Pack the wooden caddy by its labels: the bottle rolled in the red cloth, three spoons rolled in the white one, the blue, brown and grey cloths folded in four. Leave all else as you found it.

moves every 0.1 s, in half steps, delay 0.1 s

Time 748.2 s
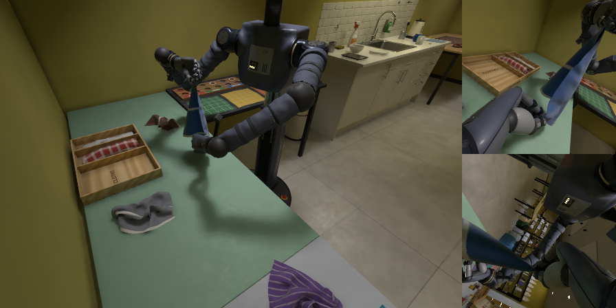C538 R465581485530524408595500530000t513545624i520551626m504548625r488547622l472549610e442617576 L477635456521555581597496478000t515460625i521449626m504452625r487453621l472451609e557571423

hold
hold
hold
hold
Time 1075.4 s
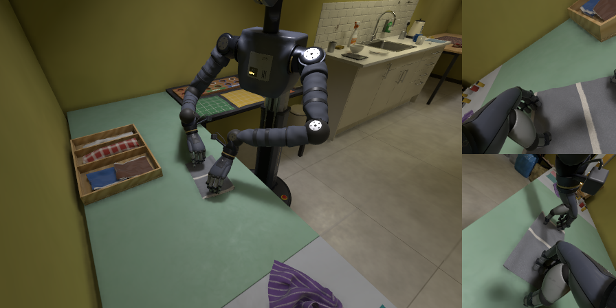C538 R466675470498600504545505411043t514498624i521556625m504556625r488556622l468591609e448630567 L488675428498600499560502580054t515488624i521419625m504418625r487419621l473416610e579605427

R502506501 L500504500
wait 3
L500502500
R500502500 L500504500
L500506500
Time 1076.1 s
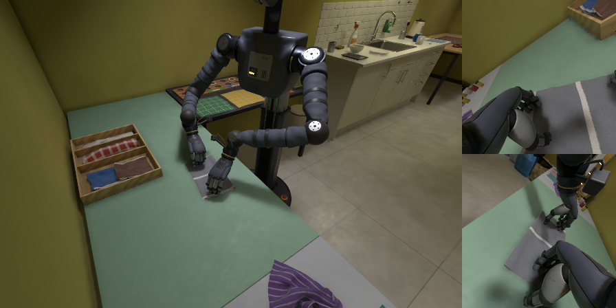C538 R466676470497600504545505411043t514498624i521556625m504556625r488556622l468591609e448630567 L488676428498600499560502580054t515488624i521419625m504419625r487419621l473416610e579606427

hold
R500504500 L502508501
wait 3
R502504501502502501500 L500508500500502500500t500500501
R504504502503508499500 L497508496500508500500m501500500
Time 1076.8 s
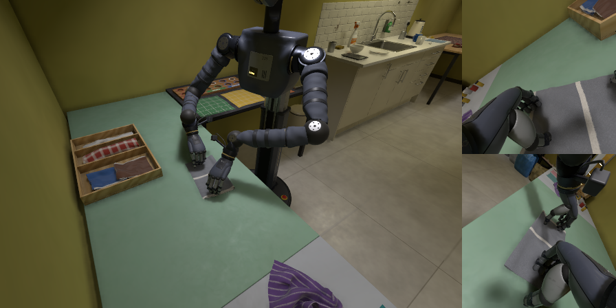C538 R466676470497600504545505411042t514498624i521555625m504555625r488556622l468591609e448630567 L488676428497600499560502580054t515488624i521419625m504419625r487419621l473416610e579606427

R509504505501512498500 L494508495500514500500t501499501
R515504506500518500500 L490508493500518500500
R518504505502520501500 L489506490500520500500t501498500i500501500r500502500l500501500
R518504505503520499500 L488506489500520500500t501491499i500504500m499502500r500505500l500506500
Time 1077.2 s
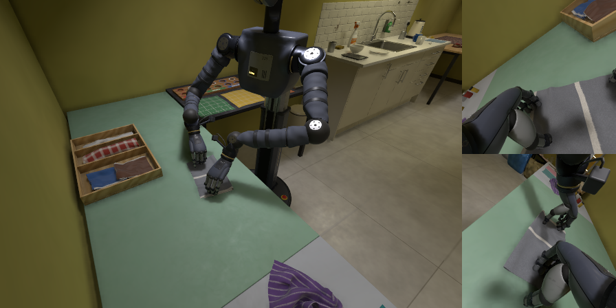C538 R469676471498600505533505406042t514498624i521554625m504555625r488556622l468591609e451632569 L485676427498600500570501571057t515490625i521419625m505419625r487419621l473416610e579604426

R518504505501522498500 L487506491500522500500t501484498i500508500m499504500
R520506506500522500500 L485506494500522500500t501480497i500510499m500505499r500504500l500505499
R520506506500522500500 L484506496500522500500t500488499m500505500r500505500l500505499
R521504507502522501500 L484504501500522500500t500496500i500505500m500504501r500507500l500506500
